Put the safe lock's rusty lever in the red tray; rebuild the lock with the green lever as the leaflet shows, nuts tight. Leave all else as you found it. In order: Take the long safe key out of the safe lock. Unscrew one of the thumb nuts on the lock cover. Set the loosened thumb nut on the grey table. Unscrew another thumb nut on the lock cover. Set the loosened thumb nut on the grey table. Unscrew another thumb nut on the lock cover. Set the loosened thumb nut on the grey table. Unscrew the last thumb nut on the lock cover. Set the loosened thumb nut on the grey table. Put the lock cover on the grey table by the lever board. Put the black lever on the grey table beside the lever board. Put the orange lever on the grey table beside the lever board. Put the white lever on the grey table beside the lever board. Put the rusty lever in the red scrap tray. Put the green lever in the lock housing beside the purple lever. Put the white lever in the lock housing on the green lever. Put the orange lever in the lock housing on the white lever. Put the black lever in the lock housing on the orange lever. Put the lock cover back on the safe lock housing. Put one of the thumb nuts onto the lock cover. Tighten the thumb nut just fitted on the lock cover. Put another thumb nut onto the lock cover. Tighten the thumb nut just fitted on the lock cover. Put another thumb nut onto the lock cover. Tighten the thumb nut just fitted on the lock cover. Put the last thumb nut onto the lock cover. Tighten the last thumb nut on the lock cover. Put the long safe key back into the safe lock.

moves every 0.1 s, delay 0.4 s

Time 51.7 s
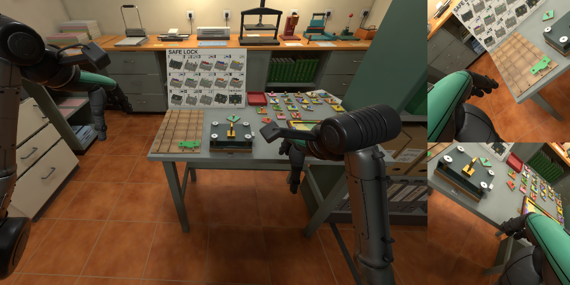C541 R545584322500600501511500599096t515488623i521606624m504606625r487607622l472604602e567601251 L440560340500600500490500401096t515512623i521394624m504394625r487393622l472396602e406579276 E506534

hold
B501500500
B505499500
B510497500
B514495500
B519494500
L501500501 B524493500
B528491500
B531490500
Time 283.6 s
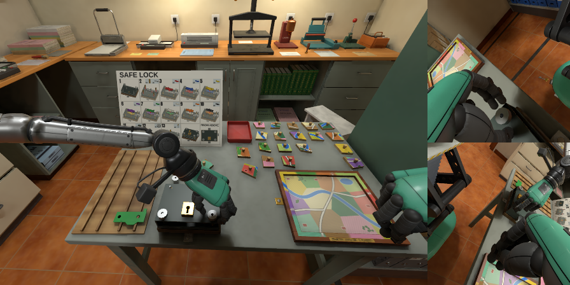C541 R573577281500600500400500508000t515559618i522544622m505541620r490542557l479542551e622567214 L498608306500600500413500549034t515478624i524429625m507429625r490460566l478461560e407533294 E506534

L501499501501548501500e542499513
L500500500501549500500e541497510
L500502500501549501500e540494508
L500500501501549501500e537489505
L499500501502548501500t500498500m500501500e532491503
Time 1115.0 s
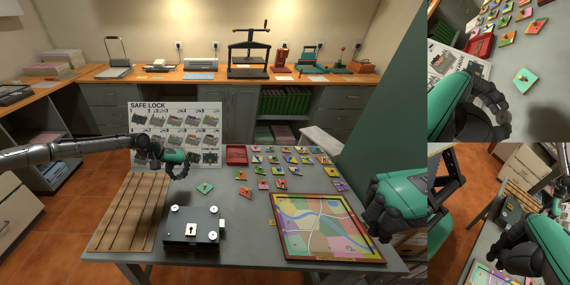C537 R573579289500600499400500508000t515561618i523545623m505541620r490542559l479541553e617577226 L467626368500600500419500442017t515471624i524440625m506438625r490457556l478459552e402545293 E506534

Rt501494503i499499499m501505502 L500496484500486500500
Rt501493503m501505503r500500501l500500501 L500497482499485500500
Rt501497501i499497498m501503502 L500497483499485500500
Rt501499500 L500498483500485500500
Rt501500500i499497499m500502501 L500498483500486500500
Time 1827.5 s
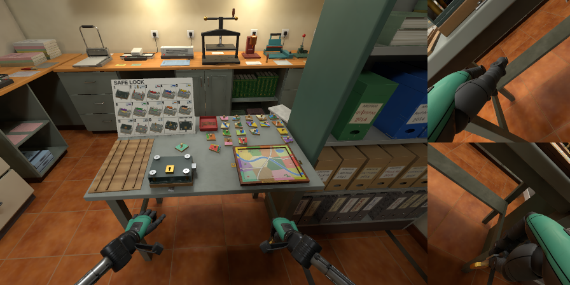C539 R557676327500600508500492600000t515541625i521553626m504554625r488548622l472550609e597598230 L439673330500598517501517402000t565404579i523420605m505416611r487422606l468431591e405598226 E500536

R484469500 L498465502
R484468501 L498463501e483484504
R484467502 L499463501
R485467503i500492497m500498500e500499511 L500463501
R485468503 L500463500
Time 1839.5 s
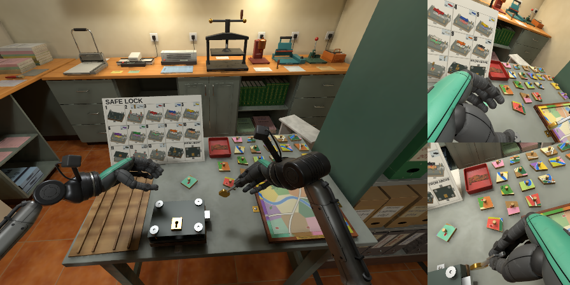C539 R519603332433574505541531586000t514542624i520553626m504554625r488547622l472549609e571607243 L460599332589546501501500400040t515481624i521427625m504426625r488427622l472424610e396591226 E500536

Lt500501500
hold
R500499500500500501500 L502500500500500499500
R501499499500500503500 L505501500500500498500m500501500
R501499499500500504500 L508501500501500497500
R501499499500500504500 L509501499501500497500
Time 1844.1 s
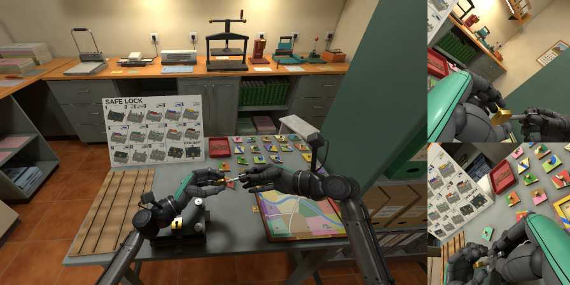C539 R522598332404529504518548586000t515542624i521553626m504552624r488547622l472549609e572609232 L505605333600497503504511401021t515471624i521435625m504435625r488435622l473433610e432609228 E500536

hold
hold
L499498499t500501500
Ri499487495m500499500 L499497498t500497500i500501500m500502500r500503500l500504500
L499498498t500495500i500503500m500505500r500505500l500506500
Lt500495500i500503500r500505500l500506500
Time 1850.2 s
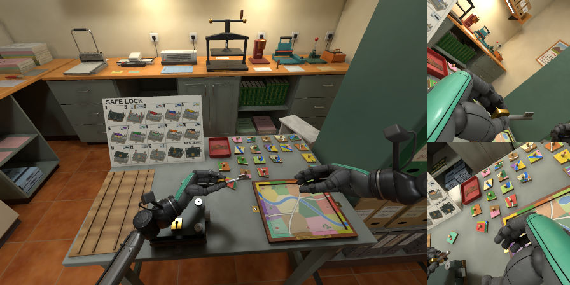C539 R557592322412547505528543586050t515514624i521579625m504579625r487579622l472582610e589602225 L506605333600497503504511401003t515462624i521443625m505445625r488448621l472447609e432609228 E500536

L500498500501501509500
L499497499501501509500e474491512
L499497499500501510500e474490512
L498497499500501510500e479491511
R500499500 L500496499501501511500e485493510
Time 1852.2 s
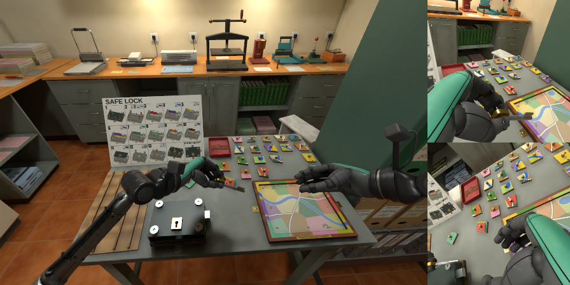C539 R557592322412547505528543586050t515514624i521579625m504579625r487579622l472582610e590602225 L504602331572570496482513402003t515462624i521443625m504445625r488448621l472447609e413600249 E500536

L502496499502506515500
L502497498503506515500
L501497498503506515500
L501497499504506515500
L501497499504506514500i499510496r500500501
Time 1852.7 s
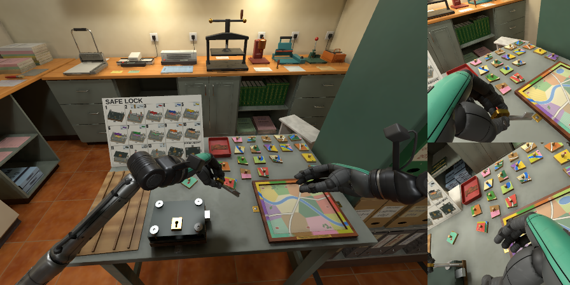C539 R557592322412547505528543586050t515514624i521579625m504579625r487579622l472582610e590602225 L503601331549587494470511405003t515462624i521443625m504445625r488448621l472447609e414596259 E500536

L501498498504506513500
L501498498504507513500
L501498498504507513500r500502499
L501497498504506512500
L501498498505506512500
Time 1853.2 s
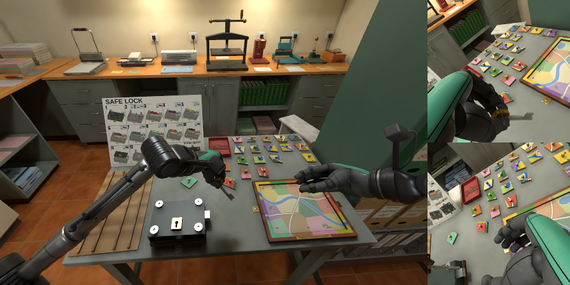C539 R557592322412547505528543586050t515514624i521579625m504579625r487579622l472582610e590602225 L503600330524597497458507410003t515462624i520443625m504445625r488448622l472447609e416591269 E500536

L501498499505507512500
L501498499505507511500
L501498498504506510500
L501498498504506509500
L501499499505506508500
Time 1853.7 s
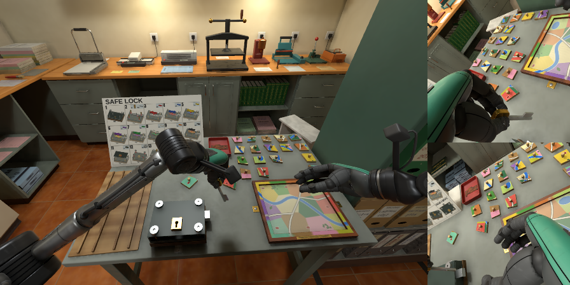C539 R557592322412547505528543586050t515514624i521579625m504579625r487579622l472582610e590602225 L503599329501600503446503416003t515462624i520443625m504445625r487449622l472447609e419587275 E500536

L501499499505506508500
L500499498504505508500
L500499498504505507500
L500499498504505506500
L500499498504504505500
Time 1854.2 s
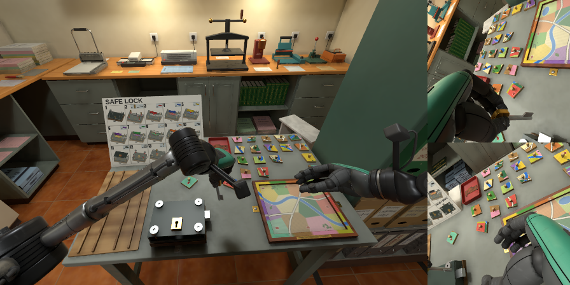C539 R557592322412547505528543586050t515514624i521579625m504579625r487579622l472582610e590602225 L503599329484598513437500423003t515462624i520443625m504445625r487449622l472447609e421584279 E500536

L500499499502502503500
hold
hold
L499500499500502500500
L497500497500503500500
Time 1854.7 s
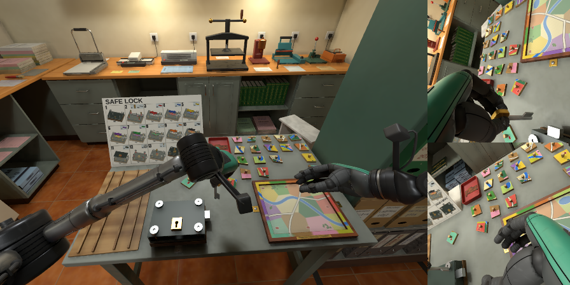C539 R557592322412547505528543586050t515514624i521579625m504579625r487579622l472582610e590602225 L503598329475594521431498428003t515462624i520443625m504445625r487449622l472447609e421582281 E500536

L494501497500504500500
L492501497500506500500
L490501496500508500500
L488501494500509500500
L487501494500510500500t499485495m500507496
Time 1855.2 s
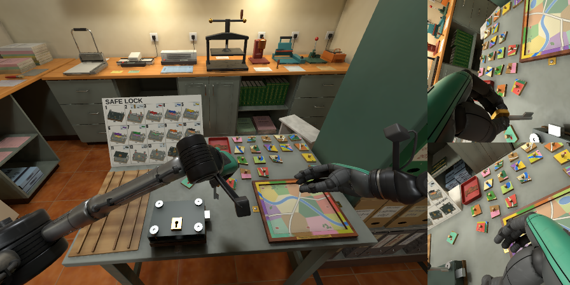C539 R557592322412547505528543586050t515514624i521579625m504579625r487579622l472582610e590602225 L502598328475594522429497430003t515462624i520443625m504445625r487449622l472447609e419582280 E500536

L486501494500511500500
L486502493500512500500
L486502493500512500500
L485502493500512500500
L485502493500512500500
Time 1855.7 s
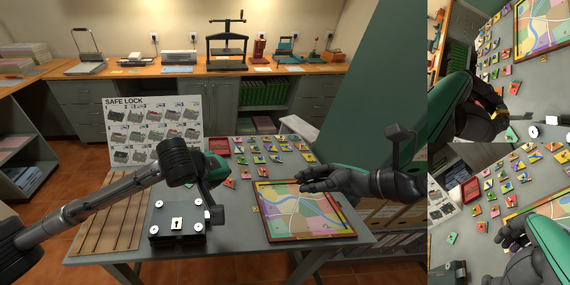C539 R557592322412547505528543586050t515514624i521579625m504579625r487579622l472582610e590602225 L496599326478594526418497442003t515462624i520443625m504446624r487449622l472447609e409580275 E500536

L485501493500512500500
L485502493499512500500
L485502493499512500500
L486501493500512500500
L486501493500512500500
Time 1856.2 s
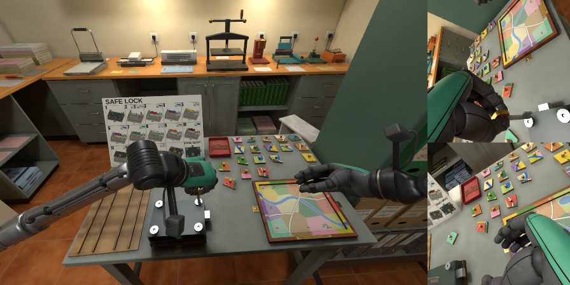C539 R557592322412547505528543586050t515514624i521579625m504579625r487579622l472582610e590602225 L489600322485594531408497462003t515462625i520444625m503446624r487449622l472447609e398576268 E500536

L486502494499511500500
L487502495499510500500
L488502496500509500500
L490501496500508500500
L492501496500506500500
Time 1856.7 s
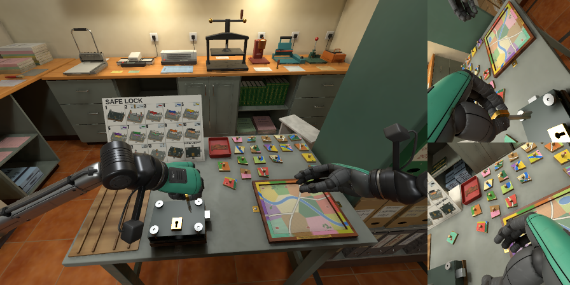C539 R557592322412547505528543586050t515514624i521579625m504579625r487579622l472582610e590602225 L481601319492594533401497483003t515462625i520444625m503446624r487449622l472447609e389570261 E500536

L494502497500505500500
L495503498500504500500
L496503499499503500500
L497503499499503500500
L497504500500503500500
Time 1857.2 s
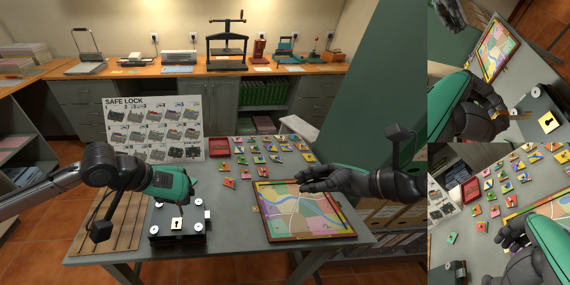C539 R557592322412547505528543586050t515514624i521579625m504579625r487579622l472582610e590602225 L476602317497594534400497498003t515462625i520444625m503446624r487449622l472447609e385567256 E500536

L497505500500503500500
L496505499500503500500
L496504499500503500500
L497504499500503500500
L498503499500503500500
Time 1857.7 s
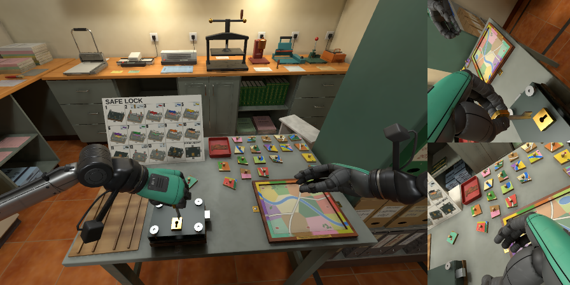C539 R557592322412547505528543586050t515514624i521579625m504579625r487579622l472582610e590602225 L475604316499594533400497504003t515462625i520444625m503446624r487449622l472447609e384566255 E500536

hold
L499500500
hold
hold
hold
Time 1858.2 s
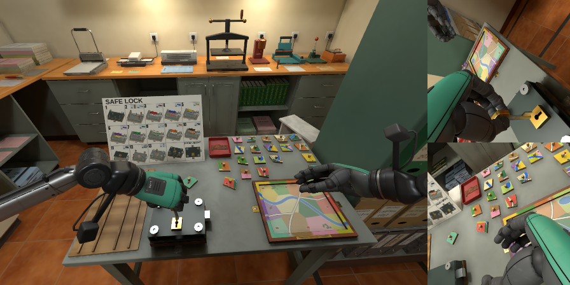C539 R557592322412547505528543586050t515514624i521579625m504579625r487579622l472582610e590602225 L473607316501594533400497509003t515462625i520444625m503446624r487449622l472447609e383565254 E500536

L501501499500500501500
L501502499
L501502499499499502500
L501502499499499502500
L501502499499499502500
L500502499
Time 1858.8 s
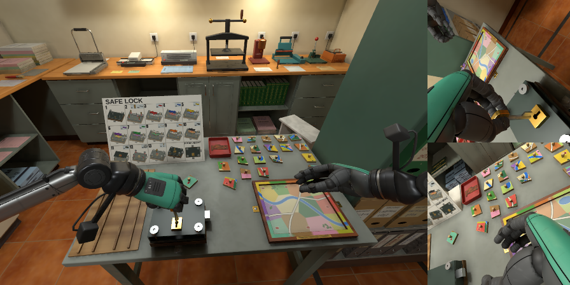C539 R557592322412547505528543586050t515514624i521579625m504579625r487579622l472582610e590602225 L473607316500594533400497509003t515462625i520444625m503446624r487449622l472447609e383566254 E500536

L500502499499500502500t499484494m501506498
L500502499
L501501500500500501500
hold
hold
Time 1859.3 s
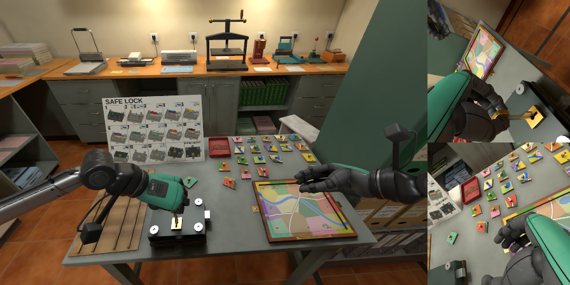C539 R557592322412547505528543586050t515514624i521579625m504579625r487579622l472582610e590602225 L473609315496595531401493508003t515462625i520444625m503446624r487449622l472447609e384567255 E500536

hold
L500500499500499500500
hold
L499500500
L499500501501499500500
hold
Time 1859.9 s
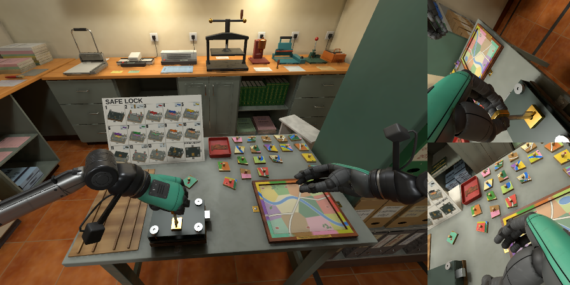C539 R557592322412547505528543586050t515514624i521579625m504579625r487579622l472582610e590602225 L473609315495595531401493508003t515462625i520444625m504446625r487449622l472447609e384567256 E500536

L500500499
L500500499500499499500
L500500500
hold
hold
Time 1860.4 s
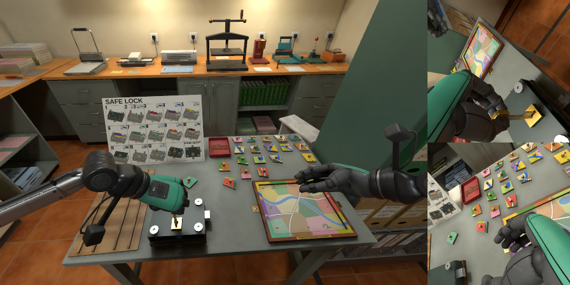C539 R557592322412547505528543586050t515514624i521579625m504579625r487579622l472582610e590602225 L473609315495595532400493506003t515462625i520444625m504446625r487449622l472447609e384567255 E500536

hold
hold
hold
L500500501
hold
L500500501
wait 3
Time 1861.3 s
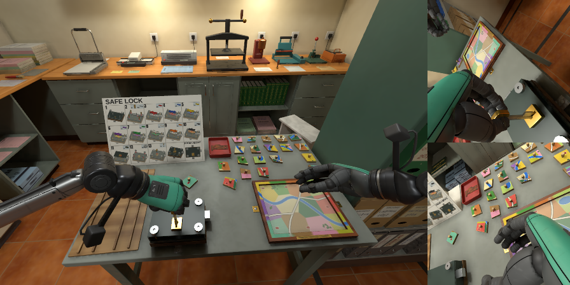C539 R557592322412547505528543586050t515514624i521579625m504579625r487579622l472582610e590602225 L473610316495595532400493505003t515462625i520444625m504446625r487449622l472447609e384567255 E500536

L500500500
hold
L500501500
L500501500
L500501500
L500501500m501507496
L500501500
L500501500
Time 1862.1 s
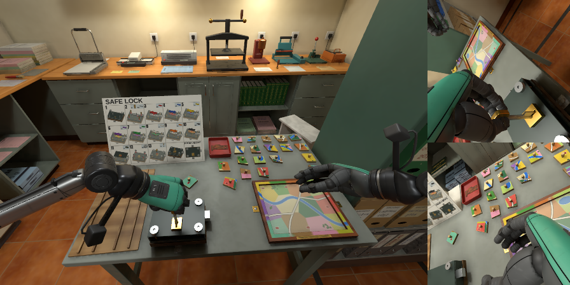C539 R557592322412547505528543586050t515514624i521579625m504579625r487579622l472582610e590602225 L473610316495595532400493505003t515462625i520444625m504446625r487449622l472447609e384567255 E500536

L500502500e499497500
L500502499
L500501499
L500502499
hold
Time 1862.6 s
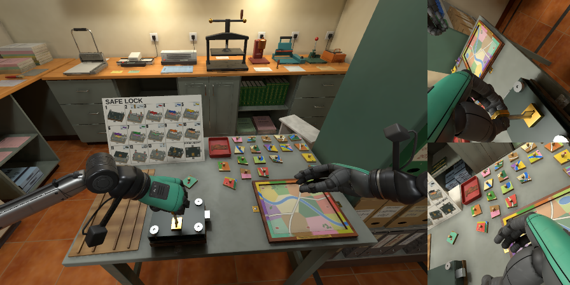C539 R557592322412547505528543586050t515514624i521579625m504579625r487579622l472582610e590602225 L473611316496595532400493505003t515462625i520444625m505446625r487449622l472447609e384567255 E500536

hold
hold
L501501500
hold
L500502500
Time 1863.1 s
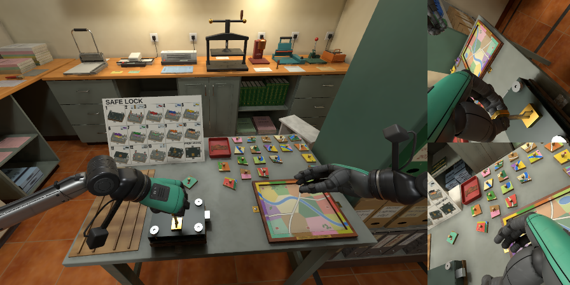C539 R557592322412547505528543586050t515514624i521579625m504579625r487579622l472582610e589602225 L473612316495595532400493505003t515462625i520444625m505446625r487449622l472447609e384567255 E500536

hold
L500502499
L500502499
L500503500
L499503500
L500503500
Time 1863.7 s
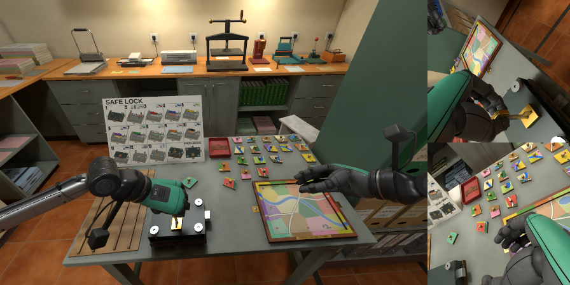C539 R557592322412547505528543586050t515514624i521579625m504579625r487579622l472582610e590602225 L473613316495595532400493505003t515462625i520444625m505446625r487449622l472447609e384568255 E500536

L500503500
L500503499
L500504499
L500504500
L500503500
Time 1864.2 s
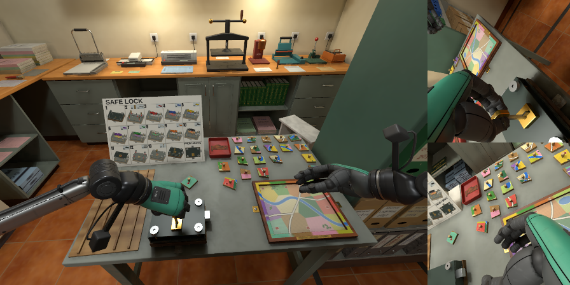C539 R557592322412547505528543586050t515514624i521579625m504579625r487579622l472582610e590602225 L473615316496595532400493505003t515462625i520444625m505446625r487449622l472447609e384568255 E500536

L500503500
L500504500
L500503500
L500502500
L500502499
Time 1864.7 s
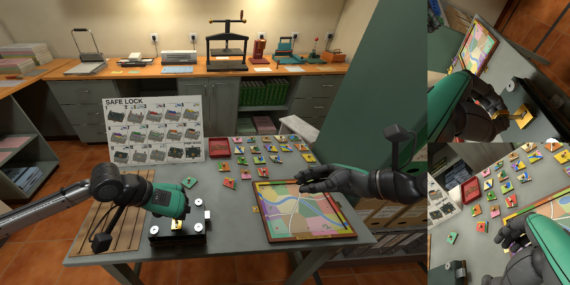C539 R557592322412547505528543586050t515514624i521579625m504579625r487579622l472582610e589602225 L473617316495595532400493505003t515462625i520444625m505446625r487449622l472447609e385569254 E500536

L500503499
L500502500
L500502501
L500502500
L499502500
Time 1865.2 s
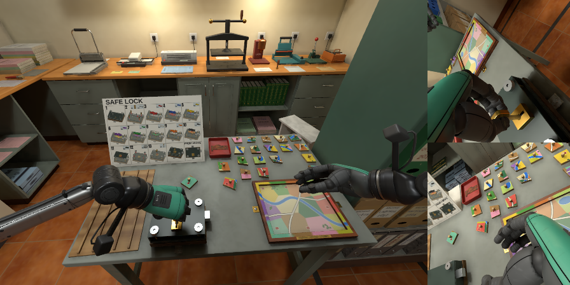C539 R557592322412547505528543586050t515514624i521579625m504579625r487579622l472582610e589602225 L473619315496595532400494505003t515462625i520444625m505446625r487449622l472447609e385569254 E500536

L499502500
L500502500
hold
hold
Lt500484494i500509497
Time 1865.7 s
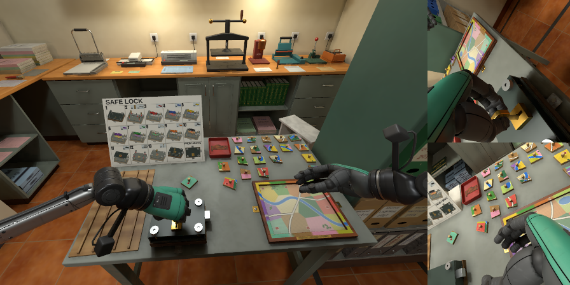C539 R557592322412547505528543586050t515514624i521579625m504579625r487579622l472582610e589602225 L473621316495595532400493505003t515462625i520444625m505446625r487449622l472447609e385570254 E500536

hold
hold
L500500500
L500501500
L500502500
L500502500
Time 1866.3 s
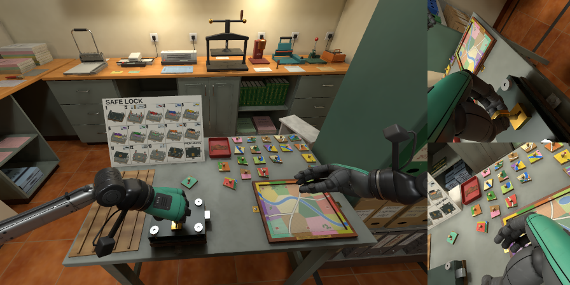C539 R557592322412547505528543586050t515514624i521579625m504579625r487579622l472582610e589602225 L473621316495595532400493505003t515462625i520444625m505446625r487449622l472447609e385570254 E500536

L500502500
L500502500
hold
L500501500
L500502500
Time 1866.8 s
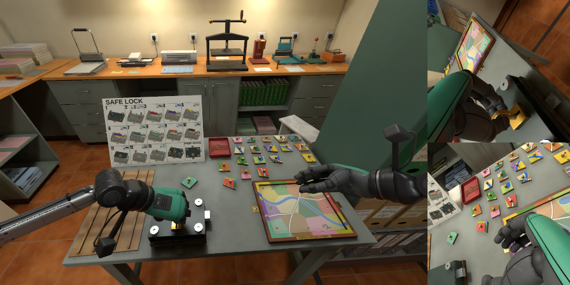C539 R557592322412547505528543586050t515514624i521579625m504579625r487579622l472582610e589602225 L473622316495595532400493505003t515462625i520444625m505446625r487449622l472447609e385570254 E500536

hold
L500502500
L500503500
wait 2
L499501500t500492497i500504498m500503498
L499500500t501500500i500500501m500501500r500499500
Lt500501500i500499500m500499500l500499500
L500500500t500501500i500498500m500498500r500498500l500498500
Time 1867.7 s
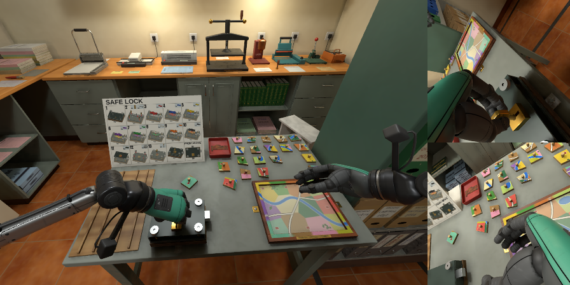C539 R557592322412547505528543586050t515514624i521579625m504579625r487579622l472582610e589602226 L473622316496595532400494505003t515463624i520444625m505446624r487449621l472447609e385570254 E500536

Lt500501500m500497500r500497500l500497500
Lt500502500i500497500m500497500r500497500l500496500
Lt500508499i500492500m500491500r500487500l500491500
Lt500509499i500491500m500491500r500487500l500487500
Lt500506500i500494500m500493501r500489500
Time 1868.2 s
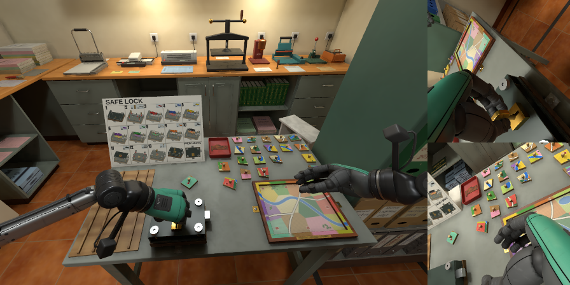C539 R557592322412547505528543586050t515514624i521579625m504579625r487579622l472582610e589602225 L473622316495595532400493505007t515465625i521442625m505444625r487447621l472445609e385570254 E500536

Ll501494500
Lm499498500
L500499500t500502500i500498500m499498500r500498500l500497500
Lt500504500i500496500m500496500r500496500l500496500
Lr500497500
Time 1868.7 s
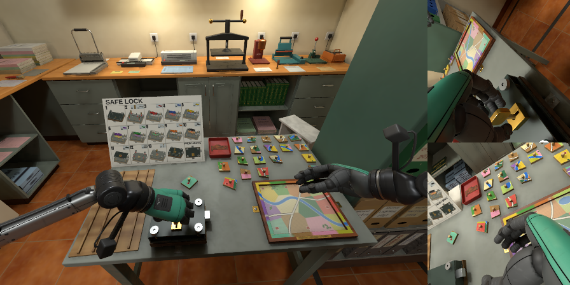C539 R557592322412547505528543586050t515514624i521579625m504579625r487579622l472582610e589602225 L473622316495595532400493505025t515474624i521433625m505434625r487432621l472431609e385570254 E500536

L500499500
L500498500m500499500r500499500l500499500
L500496500
L499493499t500501500i500499500m500499500r500499500l500498500
L500489499m500499500
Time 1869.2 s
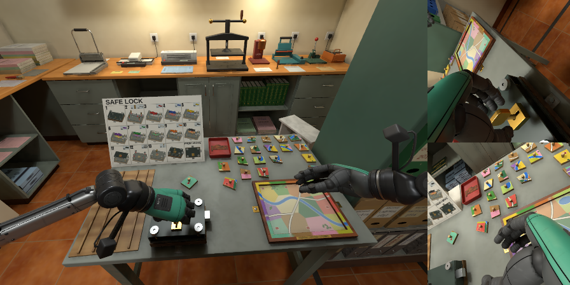C539 R557592322412547505528543586050t515514624i521579625m504579625r487579622l472582610e589602225 L473622316495595532400493505033t515477624i521429625m504430625r487429621l473427610e385570254 E500536

L500485500t500502500i500498500m500498500r500499500
L500481500r500499500
L500480500t500502500m500498500r500498500l500498500
L499480499i500499500
L497480499t500502500i500499500m500499500r500498500
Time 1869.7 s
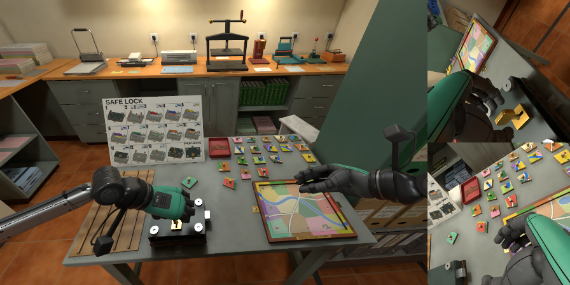C539 R557592322412547505528543586050t515514624i521579625m504579625r487579622l472582610e590602225 L473618315495595532400493505035t515478624i521428625m504428625r487427622l472425610e384569254 E500536

L495482498t500501500m500499500
L492485496t500501500i500499500m500499500l500499500
L486486494t500501500m500499500
L480487491t500502500i500498500m500499500r500499500l500498500
L475486488m500499500
